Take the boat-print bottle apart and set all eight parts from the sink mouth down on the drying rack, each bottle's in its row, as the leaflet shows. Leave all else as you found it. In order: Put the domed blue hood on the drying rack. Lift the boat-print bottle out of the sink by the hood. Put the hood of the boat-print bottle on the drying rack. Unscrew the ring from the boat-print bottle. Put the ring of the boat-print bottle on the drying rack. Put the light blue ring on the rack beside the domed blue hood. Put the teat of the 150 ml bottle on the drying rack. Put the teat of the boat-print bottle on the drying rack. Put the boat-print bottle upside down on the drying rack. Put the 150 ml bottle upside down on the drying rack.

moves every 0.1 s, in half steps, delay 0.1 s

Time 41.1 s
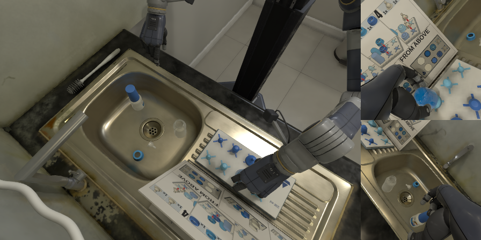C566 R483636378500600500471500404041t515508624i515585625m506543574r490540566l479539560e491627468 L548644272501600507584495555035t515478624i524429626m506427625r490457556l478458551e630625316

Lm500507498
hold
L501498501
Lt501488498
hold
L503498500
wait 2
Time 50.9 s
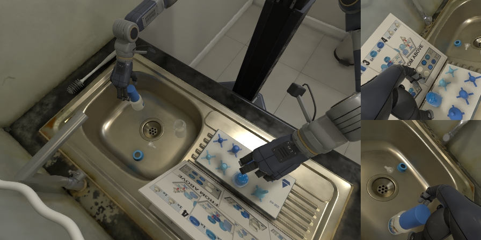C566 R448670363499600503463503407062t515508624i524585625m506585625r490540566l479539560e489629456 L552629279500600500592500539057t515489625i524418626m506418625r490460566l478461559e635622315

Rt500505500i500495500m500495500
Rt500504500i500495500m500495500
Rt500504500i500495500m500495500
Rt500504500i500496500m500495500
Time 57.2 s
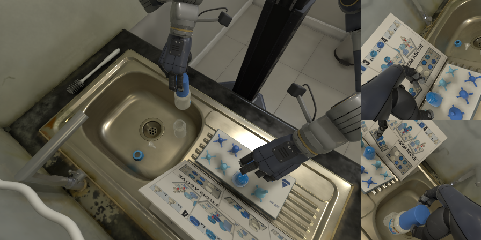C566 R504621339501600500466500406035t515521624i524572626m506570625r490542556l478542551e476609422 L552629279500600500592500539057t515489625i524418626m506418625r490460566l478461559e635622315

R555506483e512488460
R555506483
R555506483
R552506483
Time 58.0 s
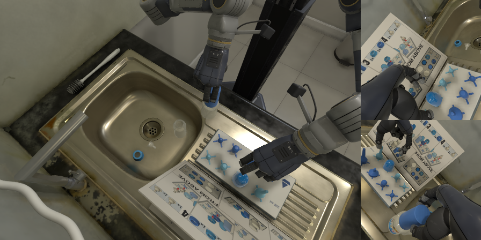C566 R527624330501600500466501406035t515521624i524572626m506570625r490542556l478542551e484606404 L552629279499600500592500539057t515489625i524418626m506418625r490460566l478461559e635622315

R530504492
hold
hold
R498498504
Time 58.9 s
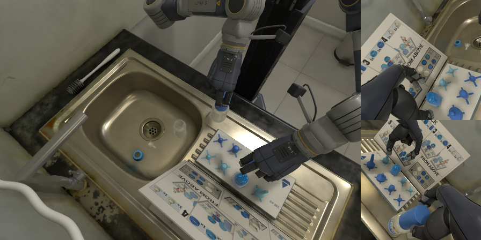C566 R534625327501600500466501406035t515521624i524572626m506570625r490542556l478542551e487605399 L552629279499600500592500539057t515489625i524418626m506418625r490460566l478461559e635622315

R501508501
R500508500
R500508500
R501508501
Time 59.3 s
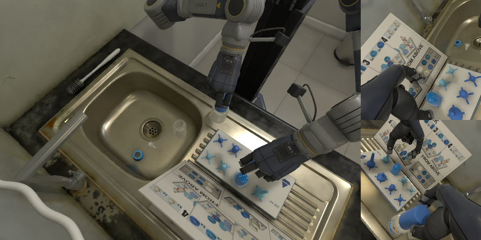C566 R534626327501600500466501406035t515521624i524572626m506570625r490542556l478542551e488606399 L552629279499600500592500539057t515489625i524418626m506418625r490460566l478461559e635622315

R503508503
R503506503
R500504503
R500504503
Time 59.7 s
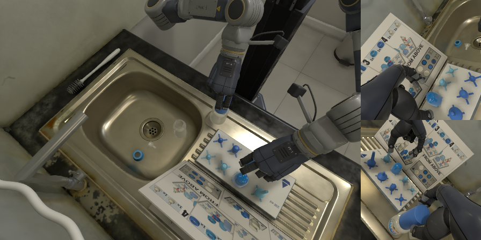C566 R535629327501600500466501406035t515521624i524572626m506570625r490542556l478542551e488607400 L552629279499600500592500539057t515489625i524418626m506418625r490460566l478461559e635622315

R498506504
R500506503
R500504503
R500504503
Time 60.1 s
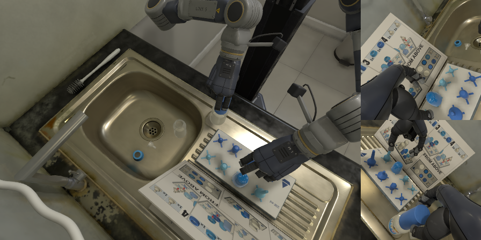C566 R535630327501600500466501406035t515521624i524572626m506570625r490542556l478542551e488608400 L552629279499600500592500539057t515489625i524418626m506418625r490460566l478461559e635622315

R500504503
R501506504
R501506504
R500504503
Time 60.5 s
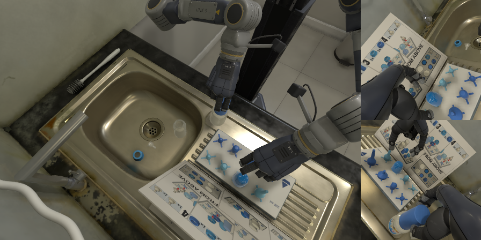C566 R535631327501600500466501406035t515521624i524572626m506570625r490542556l478542551e488609401 L552629279499600500592500539057t515489625i524418626m506418625r490460566l478461559e635622315

R500504503
R500506503
R500498503t500515497i500493498m499493498r500501500
Rt501516497i500492498m499492498
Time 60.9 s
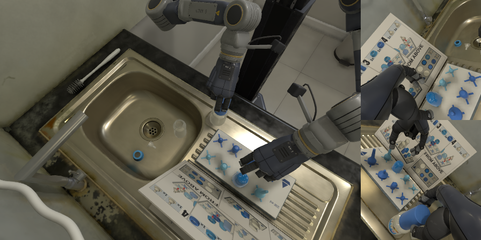C566 R535632327501600500466500406034t515521624i524571626m506570625r490542556l478542551e488609401 L552629279499600500592501539057t515489625i524418626m506418625r490460566l478461559e635622315

hold
Ri499493499m500493498
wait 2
Rt501511498i500495499m500495499
Rt500503500i500498500m500498500
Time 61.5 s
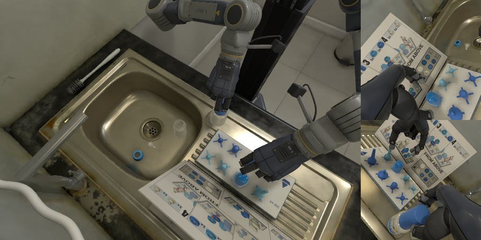C566 R535632327501600500466500406036t515520624i525572626m506570626r490543556l478542550e488609401 L552629279499600500592500539057t515489625i524418626m506418625r490460566l478461559e635622315

Rt500499500i500501500m500501500
Rt500498500i500502500m500502500
Rt500497500i500504500m500504500
Rt500496500i500505500m500505500
Rt500488500i499512500m500513500r500498504l500499501
Ri499512500m500513500r500499504l501498505
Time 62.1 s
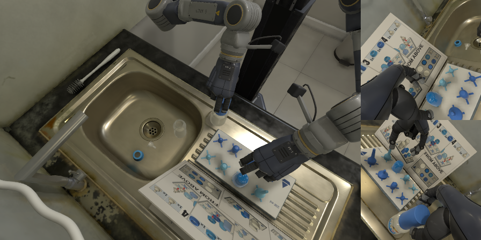C566 R535632327501600500466501406045t515516624i525577626m506575626r490543556l478542551e488609401 L552629279499600500592500539057t515489625i524418626m506418625r490460566l478461559e635622315

Rr500498507l500499504
Rl501499506
Rr500499505
Rr500500502l501499504
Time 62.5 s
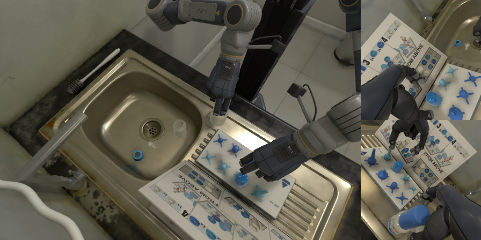C566 R535632327501600500466501406065t515507624i524587626m506587626r490540564l479539557e488609401 L552629279499600500592500539057t515489625i524418626m506418625r490460566l478461559e635622315

Rr500500502l500500502
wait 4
R498500504
hold
hold
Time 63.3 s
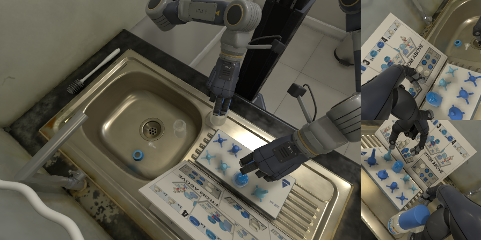C566 R534632327501600500466501406066t515506624i524587626m506587626r490540566l479539559e488609401 L552629279499600500592500539057t515489625i524418626m506418625r490460566l478461559e635622315

R498498504
R490498509499500496500
R479498513496500490500
R474496513494500487500
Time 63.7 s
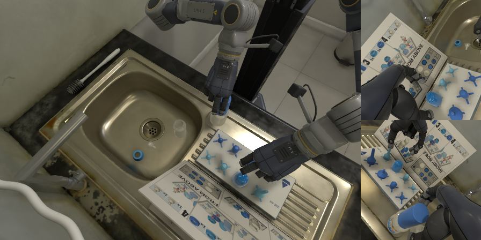C566 R534632328502600500466501406066t515506624i524587626m506587626r490540566l479539559e488610402 L553629279499600500592500539057t515489625i524418626m506418625r490460566l478461559e635622315

R474496513495500486500
R475502511494500481500
R477508510492500475500
R475508511489500472500
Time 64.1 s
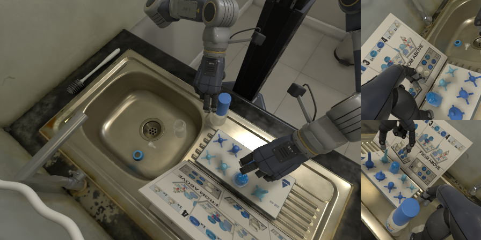C566 R528632330516599495466501406066t515506624i524587626m506587626r490540566l479539559e485615411 L552629279499600500592500539057t515489625i524418626m506418625r490460566l478461559e635622315

R475508511489500472500
R475510511489500472500e506536558
R478510511490500474500
R487506509494502484500
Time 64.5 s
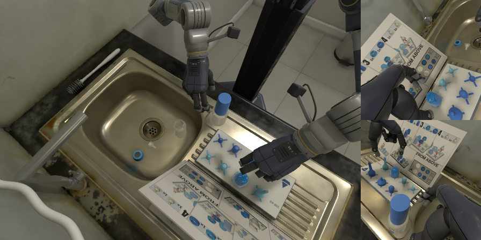C566 R524634331534593488466500406066t515506624i524587626m506587626r490540566l479539559e486624425 L552629279499600500592500539057t515489625i524418626m506418625r490460566l478461559e635622315

R497500503
R501498501500500500500
hold
hold
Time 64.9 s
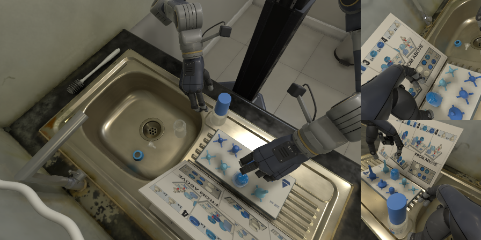C566 R523634332540590486466500406066t515506624i524587626m506587626r490540566l479539559e487627429 L552629279499600500592500539057t515489625i524418626m506418625r490460566l478461559e635622315

Rt500498500i500503500m500502500r500500501
Rt500492500i499509500m500506500r500498512l501498505
Rt500486500i498513500m499513500r499507537l501500525
Rt500485499i498511499m498516500r497542553l497524545
Rt500490498i498508498m498513499r498565539l492559538
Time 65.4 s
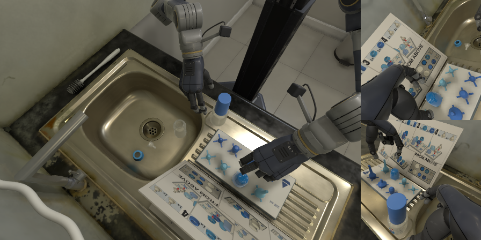C566 R522634332540590486466500406082t515498625i523597626m506594626r490538583l480536569e487627429 L552629279499600500592500539057t515489625i524418626m506418625r490460566l478461559e635622315

Ri499505499r499557515l492561515
Rr500524500l496536497
Rr500509498l500512495
Rl501505498
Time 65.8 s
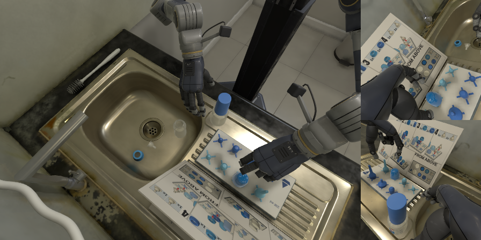C566 R522634332540590486466500406096t515488623i521606624m504606625r488603622l471599605e487627429 L552629279499600500592500539057t515489625i524418626m506418625r490460566l478461559e635622315

Rl501504498
R500502503498500494500t500511502i500491502m500491501r500492500l500498501 L499496508500502500500t500502500i500498500m500498500
R500512503494500484500m500488501r500489500l500493504 L493490519500506500500
R498518504492500475500i500493500m500494500r500495500 L490484528500510500500
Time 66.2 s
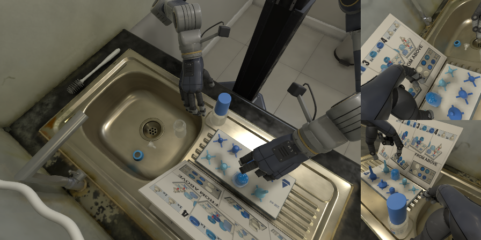C566 R523635331543589485466500406092t515494624i521600625m504601625r488601622l472601604e487627429 L552629280499600500592500538058t515490625i524417626m506417625r490460566l478461559e635622315

R496518504490500474500i500497500m500496500r500496500l500499500 L491482532500512500500
R496518504490500474500i500501500m501500500l500498501 L491484532500512500500
R497520505489500472500t500507501i500498501m500497500 L488484532500512500500
R498520504489500472500t500502500i500499500m500499500 L490484531500512500500
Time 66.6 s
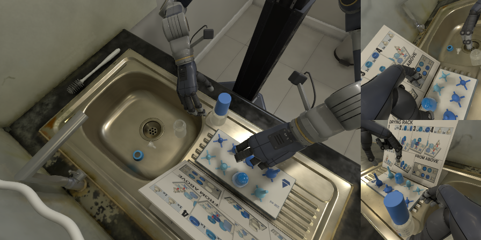C566 R523639332560577479466501406082t515499625i521597626m504596626r488595622l472597606e494635436 L550626286499600500595500530060t515491625i524416626m506416625r490460566l478461559e633621314

R497520503490500474500t500507501i500495500m500498500 L491484532500512500500
R497520503490502474500t501512500i500493500m500497500 L491484532500512500500
R498520504490502474500t500496500i500500499m500499500 L490484531500512500500
R498520504490500474500t500492499m500501500 L490484531500510500500
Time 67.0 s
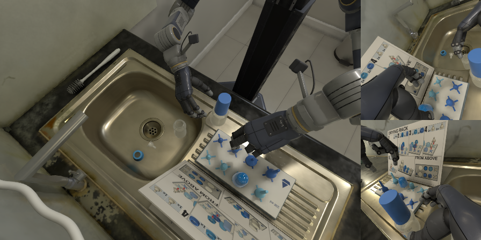C566 R522642332572564474466500406070t515507626i521591626m504594625r488595622l472595607e503642442 L548623292500600500597500522060t515491625i524416626m506416625r490460566l478461559e631620312

R498520504490500474500e526514512 L491484529500510500500
R498520504490500474500 L492484531500512500500
R500522503490500474500 L491484532500512500500
R500522503489500472500 L490484531500512500500
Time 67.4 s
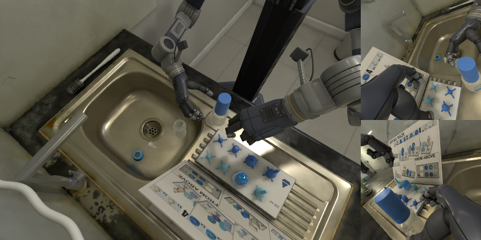C566 R522647332585544469466500406079t515500625i521594625m504594625r488595622l472595607e510645444 L545619299500600500599500513060t515491625i524416626m506416625r490460566l478461559e629618311

R501520504489500472500 L490484531500512500500
R504518502493500480500 L488488532500508500500e491488492
R511512498496500490500 L488496535500504500500
R517506495 L489502536
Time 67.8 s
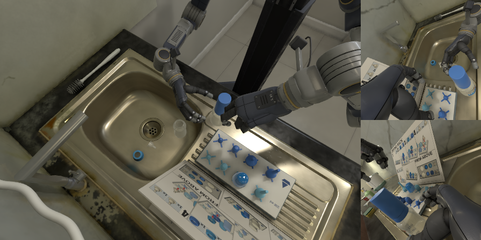C566 R523650332591527467466500406080t515499625i521594625m504594625r488595622l472595607e516648444 L543617305500600500600500506060t515491625i524416626m506416625r490460566l478461559e627616309

R519504497 L489506539
R519504497 L489506539
R519504497 L488504538
R520502496 L486502536
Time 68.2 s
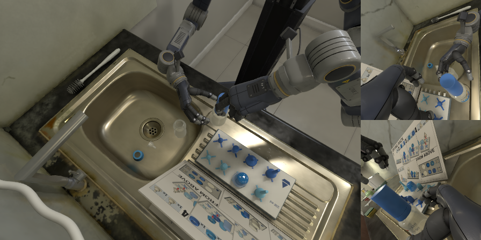C566 R527652330591526467466500406080t515499625i521594625m504594625r488595622l472595607e518648444 L540618313500600500600500505060t515491625i524416626m506416625r490460566l478461559e624617310

R519502494 L486504536
R519504494 L488504538
R519504497 L488504538
R519504497 L488504538
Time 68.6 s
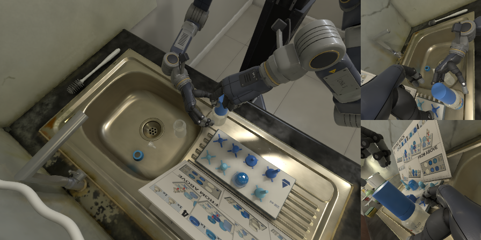C566 R530652329591526467466500406080t515499625i521594625m504595625r488595622l472595607e519649444 L537619320500600500600500505060t515491625i524416626m506416625r490460566l478461559e621618310

R520504496 L488504538
R516504497 L490504531
R508500501
L500498506
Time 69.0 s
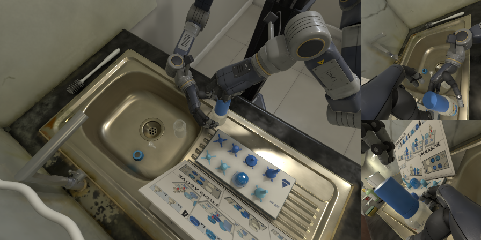C566 R534654328591526467466500406080t515499625i521594625m504594625r488595622l472595607e520649443 L534620327500600500600500505060t515491625i524416626m506416625r490460566l478461559e617619311

hold
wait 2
R503500500t500504500i500493501m500495500r500495500l500496502 L503506500
R504500499 L506514500e514506504
R506500500t500504500i500494500m500495500r500495500l500496501 L507518502
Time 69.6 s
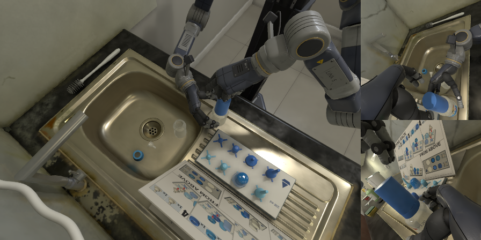C566 R534654328591526467466500406077t515500625i521592625m504593625r488593622l472594607e520649443 L535620327500600500600500505060t515491625i524416626m506416625r490460566l478461559e617619311

R506500500t500504500i500497500m500495500r500495500l501496501 L505516503
Rt500504500 L503518503
Rt500504500i500499500m500497500 L503522503
R501498501t500504500i500497500m500499500l500499500 L501526501
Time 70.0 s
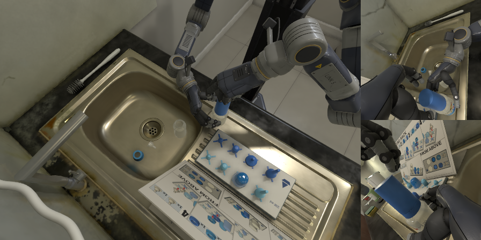C566 R535654327591526467466500406067t515505625i521586626m504587625r488587622l472589609e521649443 L535624327500600500600500505060t515491625i524416626m506416625r490460566l478461559e620621313

Rt500502500i500499500 L499524501
Rt500505500i500498500m500498500 L500524503
Rt500499500i500501500m500499500 L501522501
Rt500499500 L501512501
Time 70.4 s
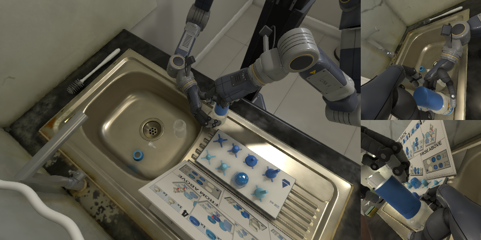C566 R535654327591526467466500406061t515509625i521584626m504586626r488586622l473588609e520649443 L535629327500600500600500505060t515491625i524416626m506416625r490460566l478461559e622625316

Rm500501500
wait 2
Rt500504500i500496500m500495500r500495500l500495500
hold
Rt500504500i500496500m500495500r500495500l500495500
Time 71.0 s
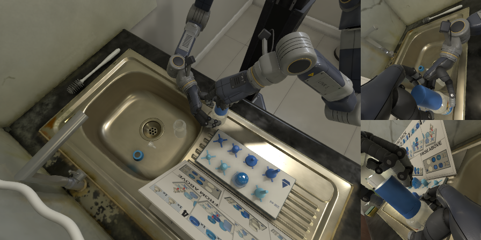C566 R535654327591526467466500406060t515509625i521584626m504584626r488585622l473586609e520649443 L535632327500600500600500505060t515491625i524416626m506416625r490460566l478461559e623626317

Rt500504500i500495500m500495500r500495500l500495500
Rt500499500i500495500m500495500r500495500l500495500
Ri500498500m500500499r500499500l500495500
Rt501515498i500494499m500497499r500499500
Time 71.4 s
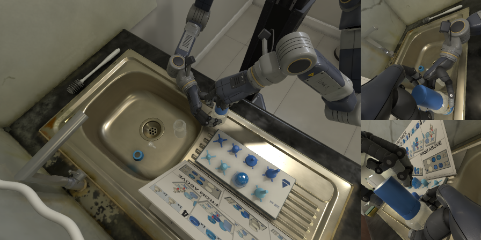C566 R535654327591526467466500406052t515511625i521579626m504578626r488579622l473579609e520649443 L535632327500600500600500505060t515491625i524416626m506416625r490460566l478461559e623626317

Rt502532494i500488498m500494499r500497500
Rt503542489i500481496m500489498r500494499
Rt502539489i499480496m500488497
Rt502540488i499477495m500485497l500497500
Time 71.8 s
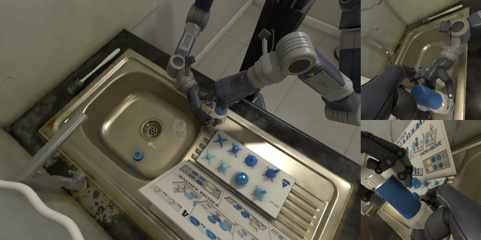C566 R535654327591526467466500406049t516515624i521579626m504579625r487579622l473576609e520649443 L535632327500600500600500505060t515491625i524416626m506416625r490460566l478461559e623626317

hold
Rr501494499
Ri500477495
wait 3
L500500500t500497500i500503500m500504500
Lt500496500i500504500m500505500
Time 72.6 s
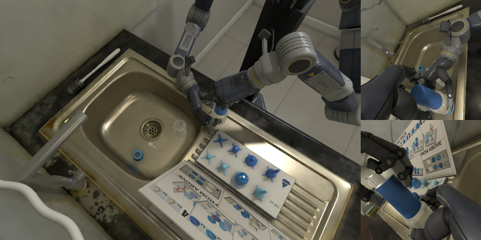C566 R535654327591526467466500406048t516515625i521578626m504578626r488578622l472573609e520649443 L535632327500600500600500505060t515491625i524416626m506416625r490460566l478461559e623626317

L499500501i500505500m500505500
Lt500496500i500505500m500505500
Rt501540487m501486496
Lt500496500
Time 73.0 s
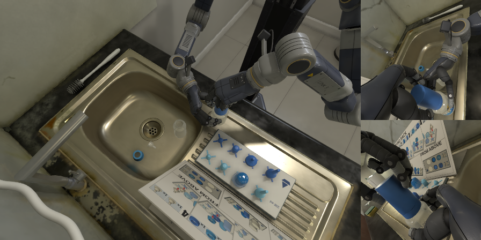C566 R535654327591526467466500406048t516515625i521578626m504578626r488578622l472573609e520649443 L535632327500600500600500505050t515487625i524422626m506422625r490460566l478461559e623626317

Lt500497499i499503499m500502499
Lt500493499i499504499m500504499r500500498l501500498
Lt499499500i500499500m500499500r500501500l501500500
Li500498500r500500501l500500501
Lr500500501
Rt500540488 Lt500501500
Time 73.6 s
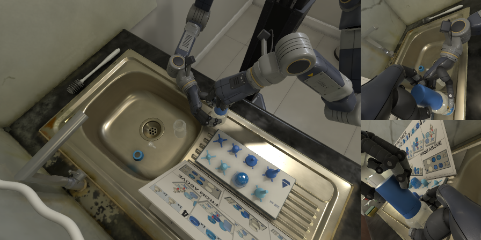C566 R535654327591526467466500406048t516515624i521578626m504578625r488578622l472573609e520649443 L535632327500600500600500505043t515482625i524424625m506424625r490460566l479461559e623626317

Lt500495500i500504500m500504500
Lt500494500m500505500
Li500504500m500505500
Lt500499499i500499500m500500501
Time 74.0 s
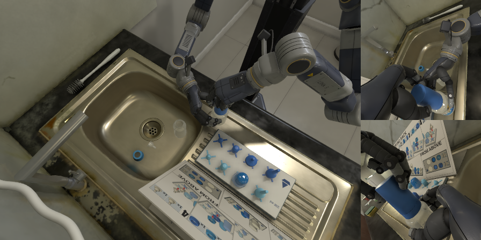C566 R535654327591526467466500406048t516514625i521578626m504578625r488578622l472573609e520649443 L535632327500600500600500505038t515479625i523426625m506426625r490460566l478461560e623626317

Lt501485496i499506499m500506498r500500498l501500499
Lt503470491i499513497m499513495r500500497l501500497
Lt504462485i498519495m499519492r500500497
Lt504463486i498519495r500500497l501500497
Li498520495m500519493r500500497
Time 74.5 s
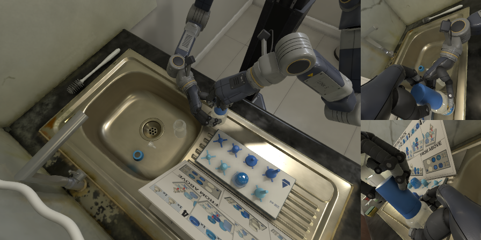C566 R535654327591526467466500406048t516515625i521578626m504578625r488578622l472573609e520649443 L535632327500600500600500505034t515476624i524428625m506428625r490460564l479461557e623626317

Lr500500497l500500498
Lt503463485r500500497l500500498
hold
Lr500499497l500499498
hold
